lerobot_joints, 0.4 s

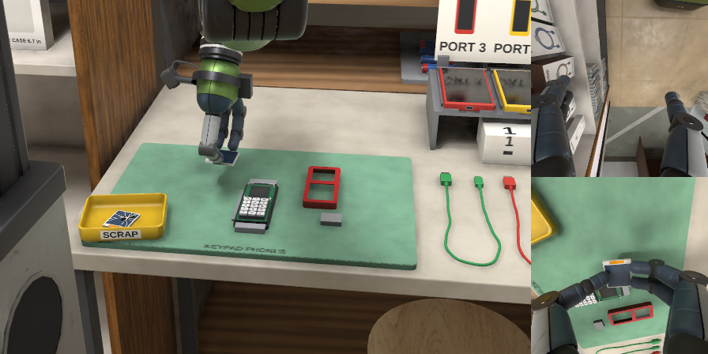R joints -18 31 51 14 -114 21, 558 -38 55, 8 2 -100, 100 -3 8, 24, tips 0 -21 129, 12 20 131, -12 20 131. L joints 41 32 52 -27 -114 -45, 443 594 84, 0 0 -100, -100 0 0, 126, tips 0 75 145, 12 -74 147, -12 -74 147. Torso joints 736. Camera -428 -323 570, 86 19 -47, 21 -98 -1
{"right_j1.pos": -18.2, "right_j2.pos": 30.5, "right_j3.pos": 50.7, "right_j4.pos": 13.7, "right_j5.pos": -114.0, "right_j6.pos": 21.1, "right_grip.pos": 19, "right_thumb_x.pos": 0.0, "right_thumb_y.pos": -20.9, "right_thumb_z.pos": 129.0, "right_index_x.pos": 11.5, "right_index_y.pos": 20.3, "right_index_z.pos": 130.9, "right_middle_x.pos": -11.5, "right_middle_y.pos": 20.3, "right_middle_z.pos": 130.9, "left_j1.pos": 40.8, "left_j2.pos": 32.2, "left_j3.pos": 52.1, "left_j4.pos": -27.3, "left_j5.pos": -114.1, "left_j6.pos": -45.4, "left_grip.pos": 100, "left_thumb_x.pos": 0.0, "left_thumb_y.pos": 75.2, "left_thumb_z.pos": 145.4, "left_index_x.pos": 11.5, "left_index_y.pos": -74.1, "left_index_z.pos": 146.5, "left_middle_x.pos": -11.5, "left_middle_y.pos": -74.1, "left_middle_z.pos": 146.5, "t1.pos": 736.1}

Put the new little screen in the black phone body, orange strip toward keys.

{"right_j1.pos": -19.2, "right_j2.pos": 21.1, "right_j3.pos": 67.1, "right_j4.pos": 3.7, "right_j5.pos": -113.3, "right_j6.pos": 5.6, "right_grip.pos": 7, "right_thumb_x.pos": 0.0, "right_thumb_y.pos": -13.7, "right_thumb_z.pos": 125.8, "right_index_x.pos": 11.5, "right_index_y.pos": 14.6, "right_index_z.pos": 128.7, "right_middle_x.pos": -11.5, "right_middle_y.pos": 14.5, "right_middle_z.pos": 128.7, "left_j1.pos": 40.8, "left_j2.pos": 32.4, "left_j3.pos": 51.8, "left_j4.pos": -27.3, "left_j5.pos": -114.0, "left_j6.pos": -45.3, "left_grip.pos": 100, "left_thumb_x.pos": 0.0, "left_thumb_y.pos": 75.2, "left_thumb_z.pos": 145.4, "left_index_x.pos": 11.5, "left_index_y.pos": -74.1, "left_index_z.pos": 146.5, "left_middle_x.pos": -11.5, "left_middle_y.pos": -74.1, "left_middle_z.pos": 146.5, "t1.pos": 736.2}
